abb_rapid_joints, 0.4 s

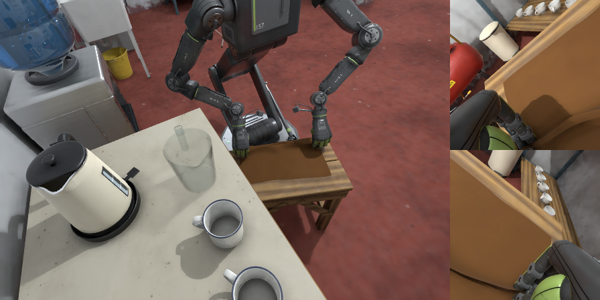R joints -21 34 -39 107 -29 -60 86, 250 -221 496, 0 1 -100, 92 -39 0, 0, tips 15 35 125, 21 49 125, 4 48 125, -12 47 122, -28 49 109. L joints 50 29 -117 90 -5 -46 98, 376 87 494, 1 1 -100, -93 38 -1, 0, tips 15 -30 123, 21 -44 123, 5 -46 124, -12 -47 122, -27 -49 109. Torso joints 313. Camera 898 -523 1375, -62 20 -76, 43 90 -12
T_ROB_R: MoveAbsJ [-20.9,33.7,-39.4,107.1,-29.0,-60.2,86.1], vmax, fine, tool0;
T_ROB_R: g_MoveTo 0.0;
T_ROB_R: Set_thumb [15.0,35.1,125.4];
T_ROB_R: Set_index [21.3,48.7,125.1];
T_ROB_R: Set_middle [3.6,48.4,125.1];
T_ROB_R: Set_ring [-12.4,46.9,122.1];
T_ROB_R: Set_little [-27.7,48.8,109.4];
T_ROB_L: MoveAbsJ [50.4,29.2,-116.6,89.9,-5.5,-45.8,98.4], vmax, fine, tool0;
T_ROB_L: g_MoveTo 0.0;
T_ROB_L: Set_thumb [15.4,-30.3,123.0];
T_ROB_L: Set_index [20.7,-44.2,123.5];
T_ROB_L: Set_middle [4.8,-45.7,123.7];
T_ROB_L: Set_ring [-12.4,-47.0,121.9];
T_ROB_L: Set_little [-27.2,-49.0,109.3];
Set_torso [312.9];

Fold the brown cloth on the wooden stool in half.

T_ROB_R: MoveAbsJ [-20.9,33.5,-39.4,106.5,-29.4,-60.0,86.3], vmax, fine, tool0;
T_ROB_R: Set_thumb [20.9,78.4,102.5];
T_ROB_R: Set_index [18.2,26.2,113.3];
T_ROB_R: Set_middle [4.7,39.0,119.2];
T_ROB_R: Set_ring [-12.4,47.7,122.0];
T_ROB_R: Set_little [-27.6,49.2,109.3];
T_ROB_L: MoveAbsJ [50.1,29.0,-116.5,89.5,-5.9,-45.7,98.6], vmax, fine, tool0;
T_ROB_L: Set_thumb [19.4,-65.7,107.5];
T_ROB_L: Set_index [17.8,-26.4,113.5];
T_ROB_L: Set_middle [5.2,-35.8,119.0];
T_ROB_L: Set_ring [-12.4,-47.2,121.9];
T_ROB_L: Set_little [-27.1,-49.2,109.3];
